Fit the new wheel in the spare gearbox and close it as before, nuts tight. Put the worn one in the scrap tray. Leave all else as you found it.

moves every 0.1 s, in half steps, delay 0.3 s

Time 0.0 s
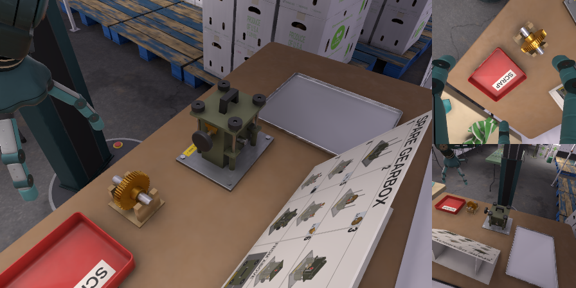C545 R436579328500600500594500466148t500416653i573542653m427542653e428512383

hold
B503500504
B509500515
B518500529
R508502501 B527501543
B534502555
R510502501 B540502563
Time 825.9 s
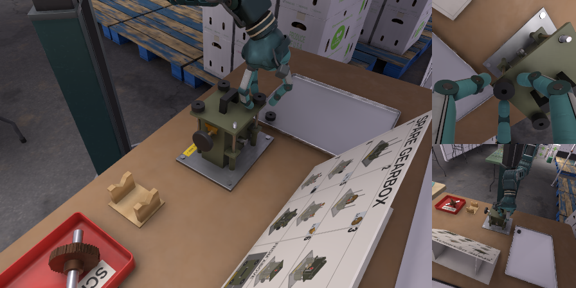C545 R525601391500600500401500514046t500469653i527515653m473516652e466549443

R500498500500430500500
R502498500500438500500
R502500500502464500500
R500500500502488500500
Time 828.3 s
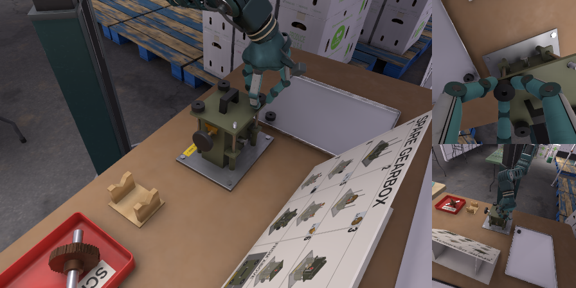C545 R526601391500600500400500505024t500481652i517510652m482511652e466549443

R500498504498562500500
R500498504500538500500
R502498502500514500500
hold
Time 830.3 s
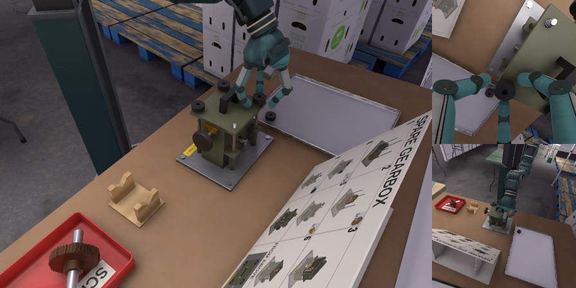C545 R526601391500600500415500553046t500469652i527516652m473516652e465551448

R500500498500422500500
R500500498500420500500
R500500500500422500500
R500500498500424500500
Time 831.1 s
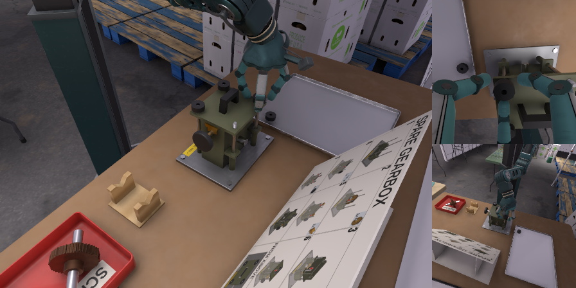C545 R525601391500600499413500451046t500469652i527516652m473516652e470545436

R500500500
hold
Rt500502500i498499500m502499500
Rt500507500i493496500m507496500
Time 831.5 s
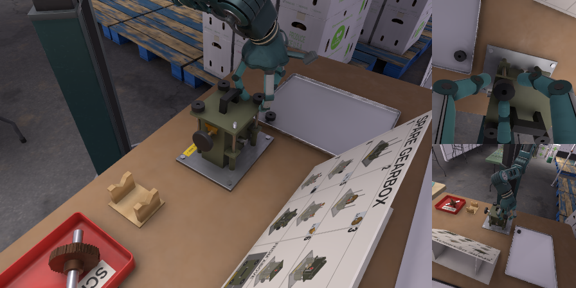C545 R526601391501600500422500437046t500469652i527516652m473516652e471544433

Rt500511500i490494500m510494500
Rt500508500i493496500m507496500
Rt500506498i491495497m509495497
Rt500514493i481489489m519489489
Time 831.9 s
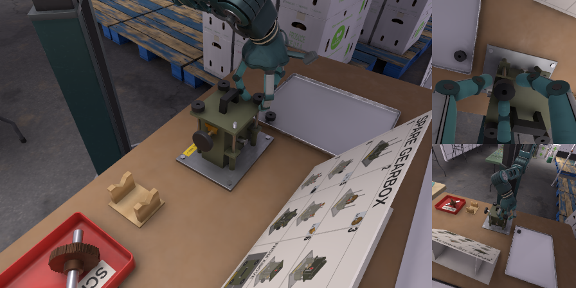C545 R526601391500600500422500438034t500475652i522513652m478513652e472544433

Rt500523488i471483480m529483480
R500498500t500523487i470483479m530483479
R500498500500504500500
R500498500500528500500t500523487m528484480
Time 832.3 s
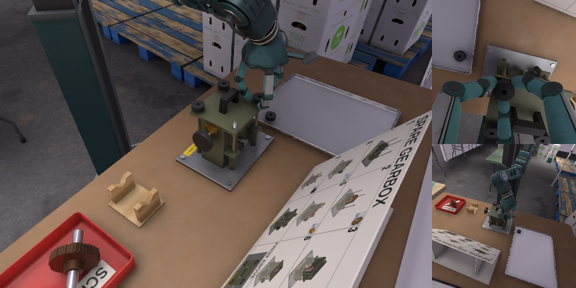C545 R525601391500600500422500438025t500480651i518510651m482510651e471544433

R500498500500554500500
R500498502500566500500
R500498502500566500500
R500498502500566500500
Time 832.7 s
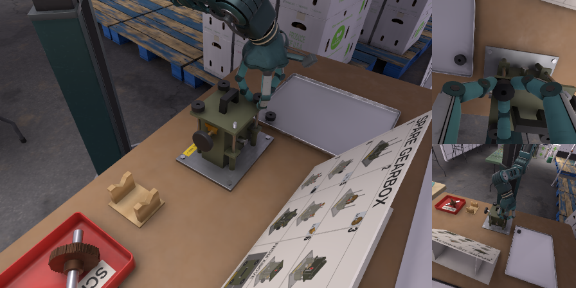C545 R525601391500600500410500455024t500480651i517510651m482510651e469546436

R500498502498566500500
R500498502498566500500
R500498502500566500500
R500498502500566500500
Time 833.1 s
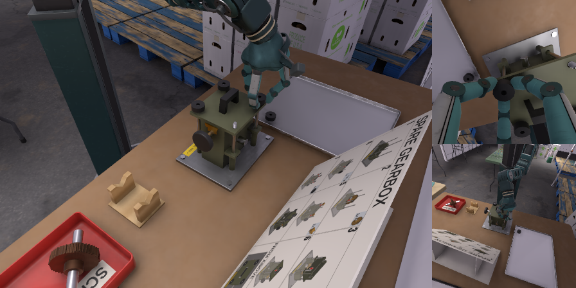C545 R525601391500600500400500505024t500480651i517510651m482510651e466549443

R500496500500562500500
R500496500500540500500
hold
hold
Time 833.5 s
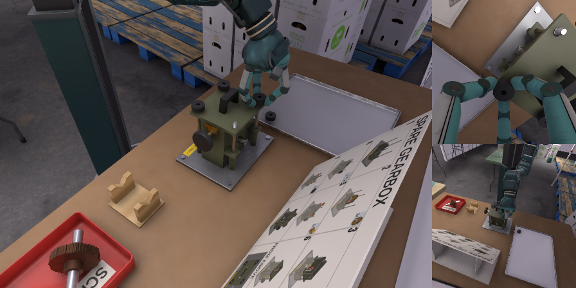C545 R525601391500600500414500552024t500480651i517510651m482510651e465551448

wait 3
R500494502
hold
hold
Rt500512495i485491492m515491492
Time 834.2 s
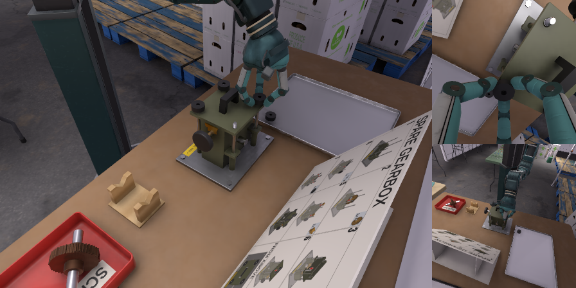C545 R525601391500600500418500557024t500480651i517510651m482510651e465551448

Rt500499500i499500500m501500500
R500494502i501500500m499500500
Rt500499500i501501500m499501500
Rt500499499i501500499m499501499
Rt500498499i501501499m498501499
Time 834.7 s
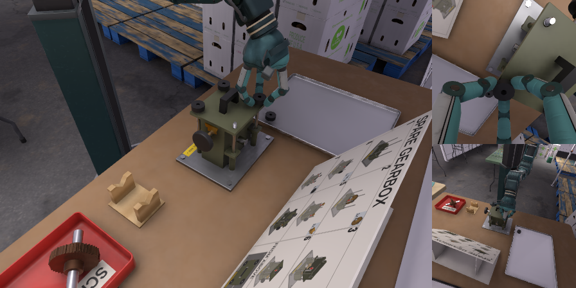C545 R525601391500600500418500557027t500478652i519511652m481511652e465551448

Rt500492500i506504500m494503500
Ri508505500m494504501
Rt500494501i506503500
Rt500498501i502501501m497502501
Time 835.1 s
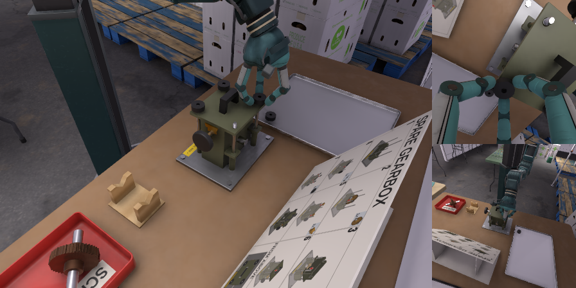C545 R525601391500600500418500557031t500476651i521512652m480512651e465551448

R500500500500492500500
R500500500500480500500
R500500500500460500500
R498500500500438500500
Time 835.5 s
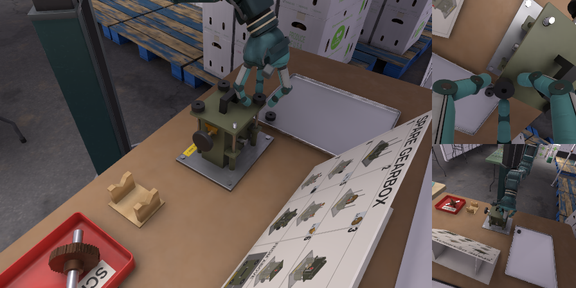C545 R525601391500600500417500556045t500469652i527516652m474515652e465551448

R498500500500424500500
R500500500500420500500
R500500498500420500500
R502500498500424500500
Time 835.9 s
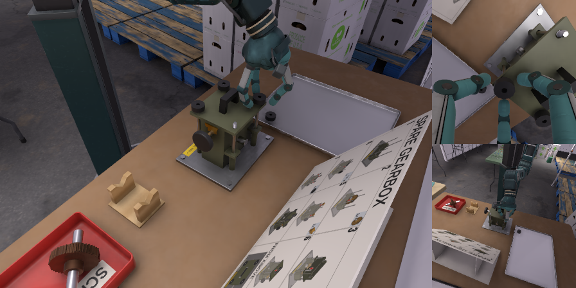C545 R525601392500600500403500522045t500469652i527515653m473515652e465550444

R500500500502428500500
R500498500502432500500
R500498500500450500500
R500500500500478500500
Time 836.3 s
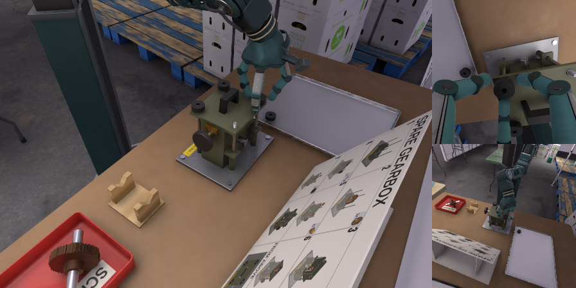C545 R525601392500600500407500464045t500469652i527515653m473515652e469546437

hold
hold
R500500500500500500500
R500500500
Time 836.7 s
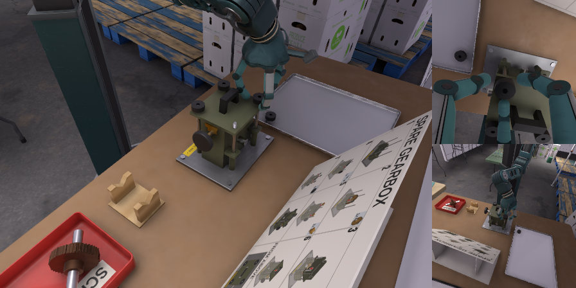C545 R526601392500600500422500438045t500469652i527515653m473515652e471544433

Rt500505500i494497500m505497500
Rt500511500i490494500m510494500
Rt500512500i490494500m510494500
Rt500507498i491495496m509495497
Rt500513493i480489488m518490489
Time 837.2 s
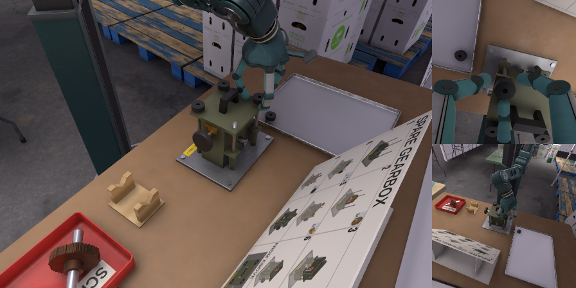C545 R526601392500600500422500438040t500472652i524514653m475514653e471544433

Rt500516491i477487485m521488486
R500498500500516500500i477487486m520489488
R500496500500542500500
R500496500500560500500
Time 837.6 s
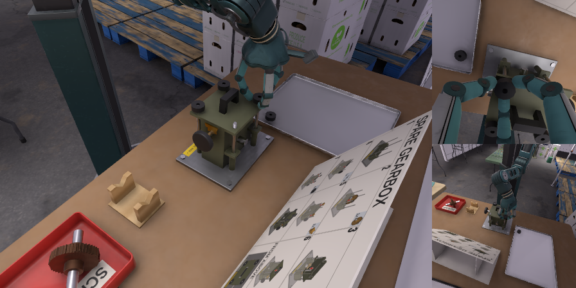C545 R525601392500600500422500438025t500480651i519511652m483510651e471544433

R500496500500566500500t500516492i476486485m521488487
R500496500500566500500t500519490i473484482m524486484
R500496500498566500500t500521489i470483480m527485482
R498496500498566500500t500520489i471483481m525486483
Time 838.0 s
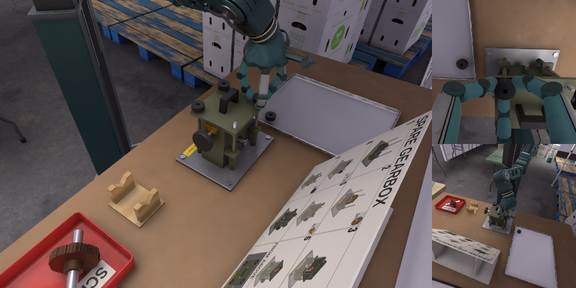C545 R526601392500600500406500467024t500480651i519511652m483510651e468547439

R498496500498566498500t500515493i477487487m519489489
R498496500500566498500t500516492i476486485m521488487
R496496500500568500500t500518490i473484482m524487484
R496496500500552500500t500521488i470482479m527485481
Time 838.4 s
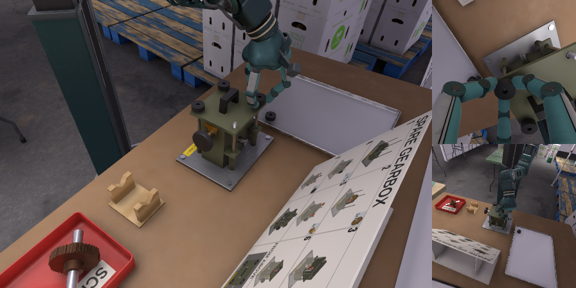C545 R526601391500600500402500517024t500480651i519511652m483510651e465550445

R496496502498524500500t500522487i469482478m528484480
Rt500522488
hold
hold
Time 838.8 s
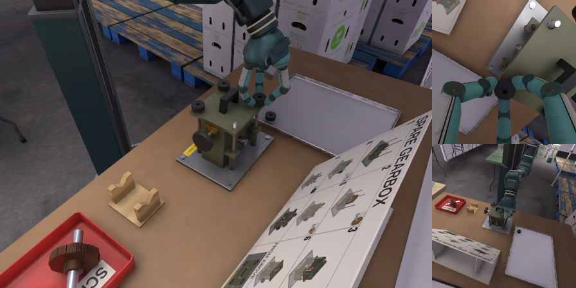C545 R526601391501600500417501556024t500480651i519511652m483510651e464551448

Rt500511495i483490491m515492492
R496496502t500500499i499500500m501500500
Rt500499500i501500500m499500500
Rt500499500i501501500m499501500
Rt500499499i501501499m499501499
Rt500499499i502501499m498501499
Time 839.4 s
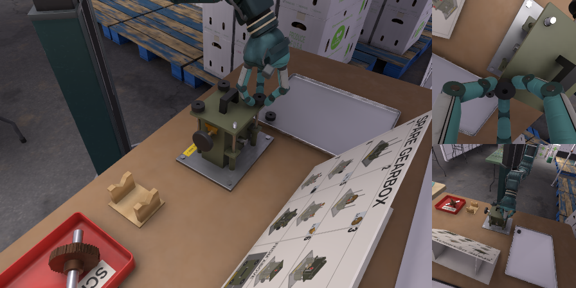C545 R526601391501600499418501557026t500479651i520511653m482510652e464551448

R500500500t500493500i506504500m493504500
Rt500491501m493504501
hold
Rt500497501m497502501
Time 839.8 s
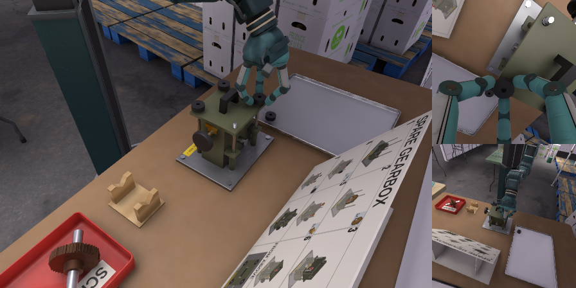C545 R525601391500600499418501557033t500475651i522513652m479512651e464551448

R500500500500492500500
R498500500500480500500t500501500
R498500498500460500500t500501500
R498500500502438502500
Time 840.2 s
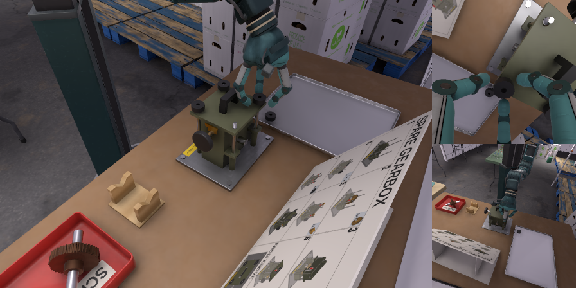C545 R525601392500600499416501555045t500468652i526515652m474515652e464551448

R500500500502424502500
R500500498500420500500
R500498498500420498500
R500498500500422500500
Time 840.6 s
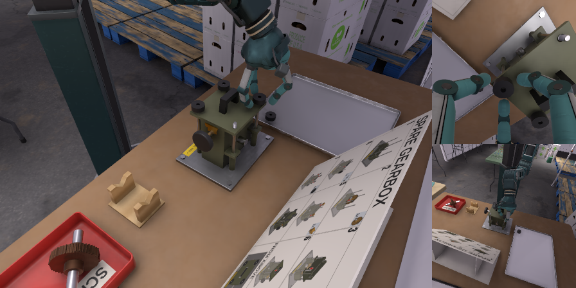C545 R525601392499600500401499515045t500469652i527515652m473515652e465550444

R500500500500428500500
R500500500502432500500
R500500498502450500500
R500500498500478500500
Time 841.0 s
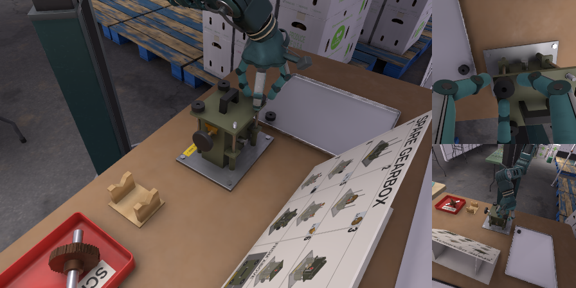C545 R525601392500600499410500457045t500469652i527515652m473515652e469546437

R500500500
hold
hold
hold
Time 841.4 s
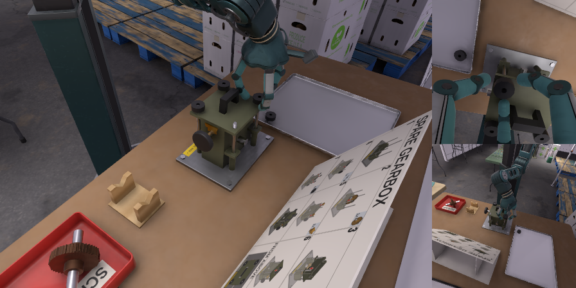C545 R525601391500600500422500438045t500469652i527515652m473515652e471544433

hold
R500502498
R500504498
R500502500
hold
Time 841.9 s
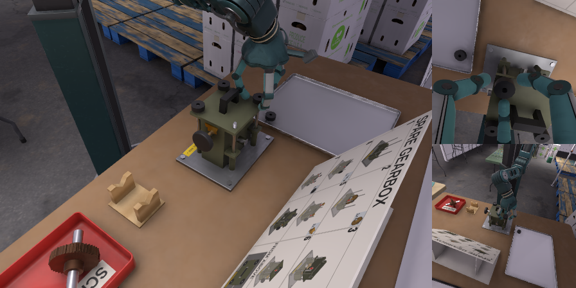C545 R525601391500600500422500438045t500469652i527515652m473515652e471544433

hold
Rt500502500i498499500m502499500
Rt500508500i493496500m507496500
Rt500512500i490494500m510494500
Rt500502499i497498499m503498499
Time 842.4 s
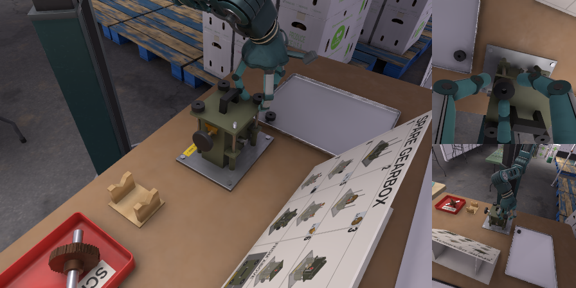C545 R525601391500600500422500438044t500469652i526515652m474515652e471544433

Rt500510496i486492494m514492494
Rt500517492i478487487m521488488
R500500500500504500500t500514494i481489490m517490491
R500498500500528500500t500515493i479488488m519489489
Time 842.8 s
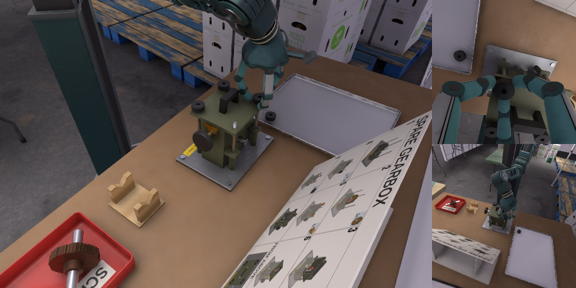C545 R525601391500600500422500438028t500477651i520511652m481511651e471544433

R500498502500554500500t500516492i478487487m520488488
R500500502500564500500
R500500500500566500500t500519491i475486485m523487486
R500500500500566500500t500521489i473484482m526485483
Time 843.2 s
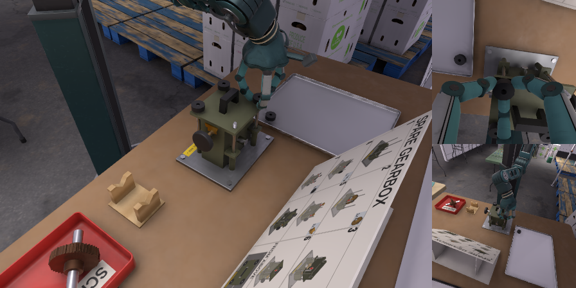C545 R525601391500600500410500456025t500479651i518511651m483510651e469546436

R500500502498566500500t500520490i474485483m525486484
R500500502498566500500t500516493i479488488m521488488
R500500502500566498500
R500500502500568498500
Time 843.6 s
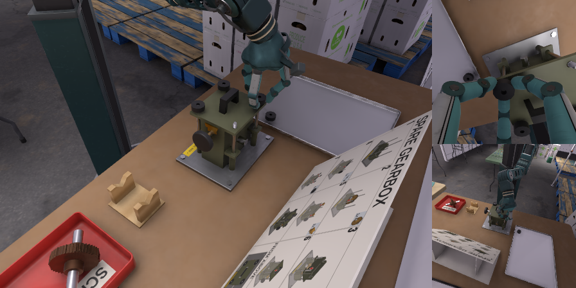C545 R525601391500600500400500505024t500480651i518510651m483510651e466549443

R502500502500562500500t500518491i476486485m524487485
R502500502500538500500t500521489i473485482m526485483
Rt500520490i474485484m525486484
Rt500521489i473485482m526485483
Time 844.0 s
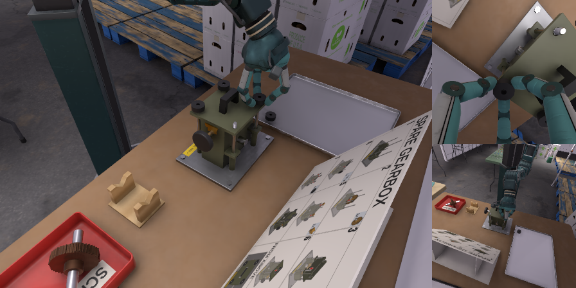C545 R525601391500600500414500552024t500479651i518511651m483510651e465551448

Rt500523488i470483480m529484480
Rt500516492i479488488m521488488
Rt500505498i492496497m507496497
Rt500499500i501500500m499500500
Rt500499500
Rt500498500i501501500m499501500
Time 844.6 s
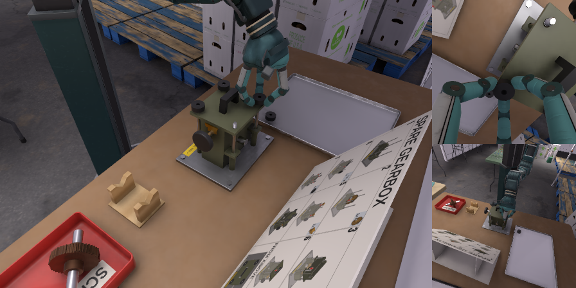C545 R525601391501600500418501557028t500478652i520511652m481511651e464551448

Rt500498500i501501500m498501500
R500500500t500494500i505503500m495503500
Rt500493501i506504500m493504501
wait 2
R500500500500498500500t500498500
R500500500500486500500m499501500
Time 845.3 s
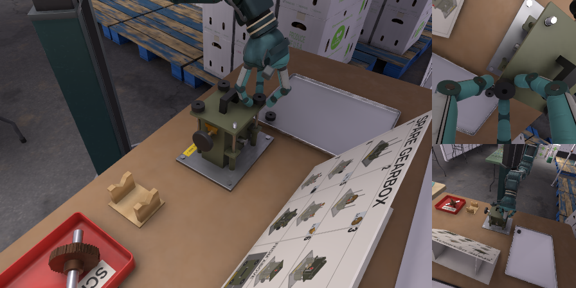C545 R526601391501600500417500556040t500471652i525515652m476514652e465551448

R498500500500472500500
R498500500500450500500
R500502502500428502500
R500500500500420500500
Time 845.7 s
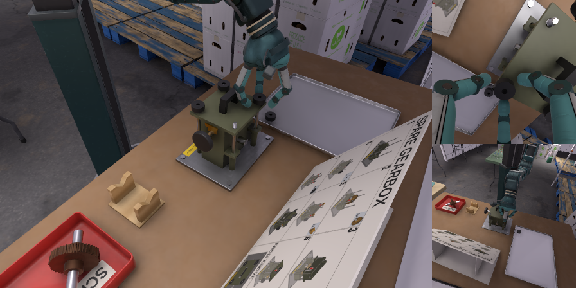C545 R526601391500600500413500550045t500469652i527516652m474515652e464551447

R500498498500420500500
R500500498500422500500
R502500498500426500500
R500500500500430500500
